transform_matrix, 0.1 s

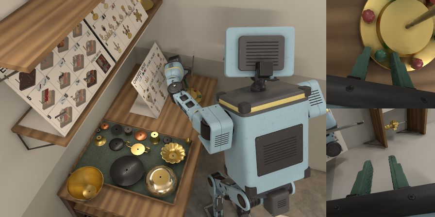R 477 -34 341, 62 70 34, -23 -25 94, 29. L 619 147 28, -34 -25 -91, -58 81 0, 34. Base. Camera -591 700 1274, 64 -21 -74, -32 -95 -1
right matrix: -0.748 -0.226 0.624 0.477 0.664 -0.254 0.704 -0.034 -0.001 0.940 0.340 0.341; gripper: 0.029
left matrix: -0.739 -0.582 -0.340 0.619 -0.527 0.813 -0.248 0.147 0.421 -0.004 -0.907 0.028; gripper: 0.034
base: 0.000 0.000 0.000

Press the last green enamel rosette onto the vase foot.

right matrix: -0.748 -0.226 0.624 0.477 0.664 -0.254 0.704 -0.034 0.000 0.940 0.340 0.341
left matrix: -0.739 -0.581 -0.340 0.619 -0.526 0.814 -0.247 0.147 0.420 -0.004 -0.907 0.029; gripper: 0.031
